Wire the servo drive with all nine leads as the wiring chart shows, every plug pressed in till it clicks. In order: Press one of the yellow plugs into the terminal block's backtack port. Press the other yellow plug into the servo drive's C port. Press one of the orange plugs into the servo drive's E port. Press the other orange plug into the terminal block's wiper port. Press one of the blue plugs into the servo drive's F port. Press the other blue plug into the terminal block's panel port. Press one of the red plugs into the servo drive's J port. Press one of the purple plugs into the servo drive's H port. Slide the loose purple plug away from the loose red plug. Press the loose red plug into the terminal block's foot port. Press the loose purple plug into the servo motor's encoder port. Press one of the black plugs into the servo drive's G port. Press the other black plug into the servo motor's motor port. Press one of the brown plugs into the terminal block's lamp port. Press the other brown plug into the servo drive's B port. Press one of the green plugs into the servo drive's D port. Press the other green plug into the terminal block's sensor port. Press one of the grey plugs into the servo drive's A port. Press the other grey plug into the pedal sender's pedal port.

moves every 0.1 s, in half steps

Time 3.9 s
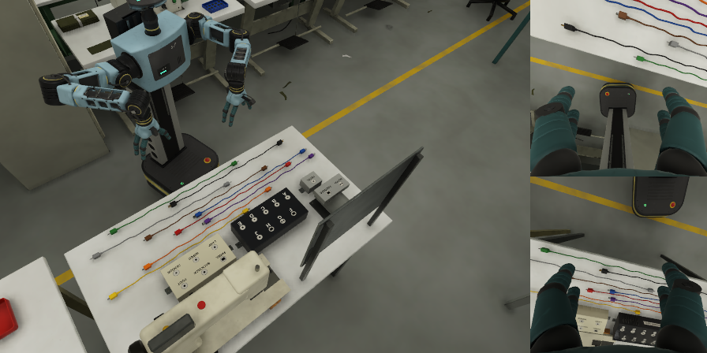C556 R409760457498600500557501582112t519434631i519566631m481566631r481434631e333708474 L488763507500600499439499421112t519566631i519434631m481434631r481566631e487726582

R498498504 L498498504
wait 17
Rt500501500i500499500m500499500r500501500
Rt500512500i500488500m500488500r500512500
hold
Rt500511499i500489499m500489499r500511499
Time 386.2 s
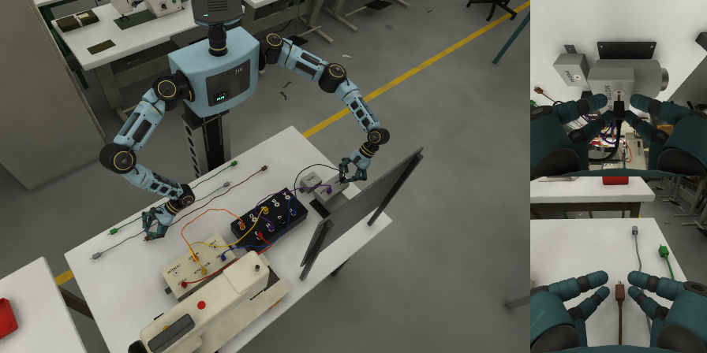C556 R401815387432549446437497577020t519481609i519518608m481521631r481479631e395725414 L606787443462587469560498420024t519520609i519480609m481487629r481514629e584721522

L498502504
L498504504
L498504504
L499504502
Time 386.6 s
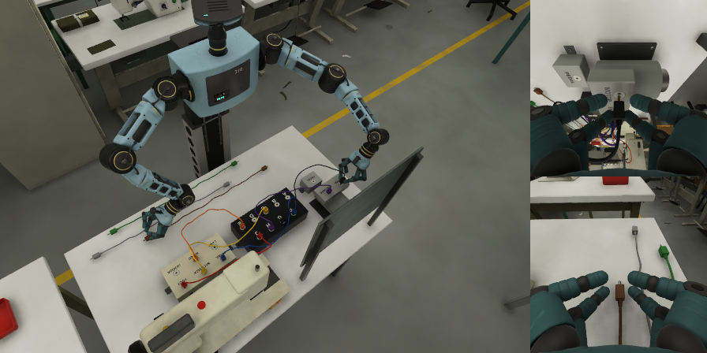C556 R401815387432549446437497577020t519481609i519518608m481521631r481479631e395725414 L606788444462587469560498420024t519520609i519480609m481487629r481514629e584721522

L499504502
hold
L500504504
L500504504
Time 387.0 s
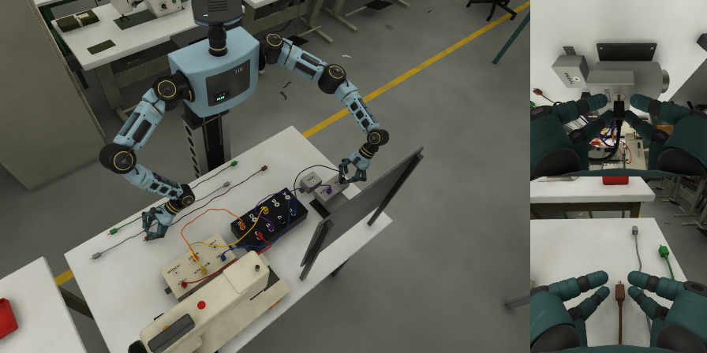C556 R401815387432549446437497577020t519481609i519518608m481521631r481479631e395725414 L606788444462587469560498420024t519520609i519480609m481487629r481514629e584722521

L500504504
L498504504
L498504504
hold
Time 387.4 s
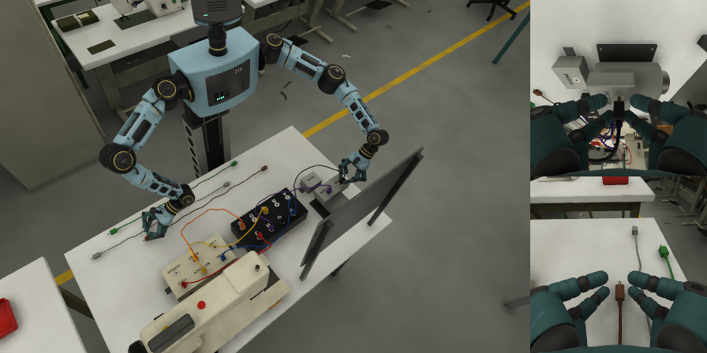C556 R401815387432549446437497577020t519481609i519518608m481521631r481479631e395725414 L606789444462587469560498420024t519520609i519480609m481487629r481514629e584722521

hold
L499502502
hold
hold
hold
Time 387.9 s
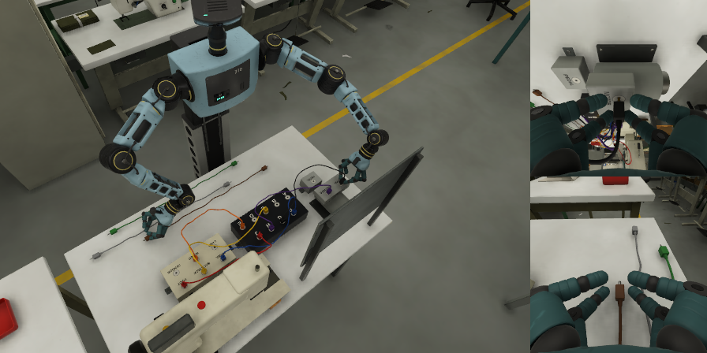C556 R401815387432549446437497577020t519481609i519518608m481521631r481479631e395725414 L606789444462587469560498420024t519520609i519480609m481487629r481514629e584722521

hold
L499506502
L499510502
L499510502
L499510502
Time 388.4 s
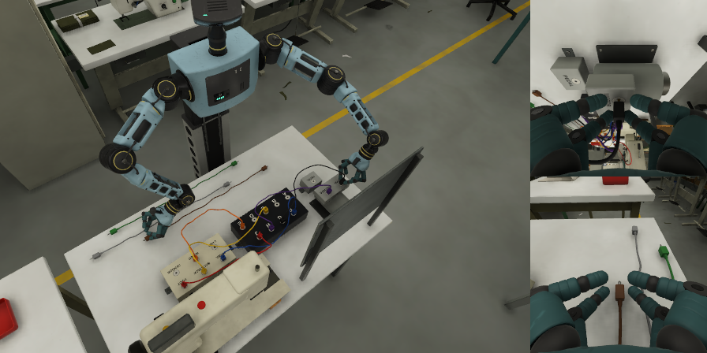C556 R401815388432549446437497577020t519481609i519518608m481521631r481479631e395725414 L606790444461587469560498420024t519520609i519480609m481487629r481514629e583723520

hold
L499510502
L499510502
L499512502
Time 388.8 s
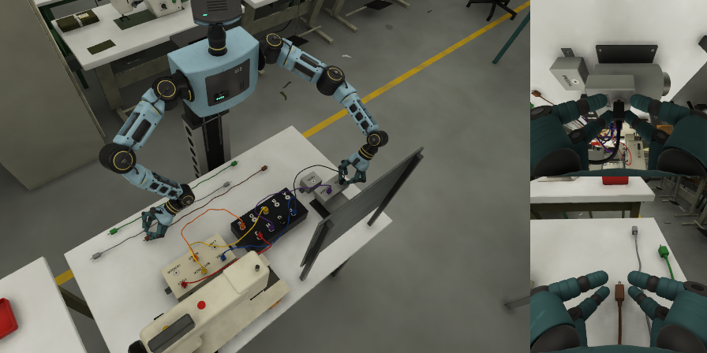C556 R401815388432549446437497577020t519481609i519518608m481521631r481479631e395725414 L606791443461587469560498420024t519520609i519480609m481487629r481514629e583723520

hold
L499512502
L500512504
L500512504
